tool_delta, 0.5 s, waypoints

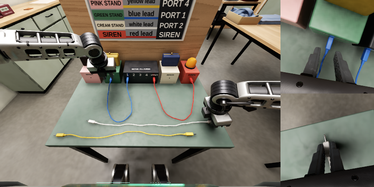R 321 432 197, 34 94 -1, -1 -1 -100, 11. L -167 357 410, -3 94 34, 100 -1 9, 28. Base. Head 0 50. Camera 447, 0 77 64, 100 0 0

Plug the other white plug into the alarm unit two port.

R500500500500500500489 L426470471522500442500
